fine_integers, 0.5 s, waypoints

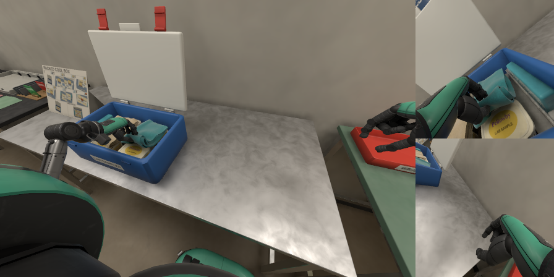R 480 -267 1091, 9 17 -98, 80 57 17, 14, tips 15 26 125, 15 68 126, 7 43 74, -10 40 66, -22 39 60. L 397 479 950, 29 0 -96, -96 0 -29, 6, tips 12 -37 123, 21 -58 125, 4 -59 125, -13 -53 122, -28 -54 109. Base. Head 20 40. Camera 116 29 1344, 66 26 -70, 34 -94 -3
48015,-26739,109085,14245,27759,3029,1441,1513,2595,12461,1533,6773,12569,669,4298,7368,-982,4013,6578,-2165,3944,5964,39707,47910,95039,-20660,20673,-3037,614,1223,-3734,12293,2072,-5835,12524,367,-5861,12541,-1263,-5270,12202,-2798,-5431,10922,0,0,0,3508,6967

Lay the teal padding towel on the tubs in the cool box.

48008,-26759,109085,14245,27757,3031,1445,1518,2605,12461,1528,6745,12568,664,4299,7370,-986,4031,6516,-2147,3945,5977,37754,47890,94194,-20656,20644,-3161,0,1781,-5911,11388,2000,-4408,11951,415,-5027,12192,-1252,-5285,12171,-2790,-5428,10923,-4,-21,2,3510,6967
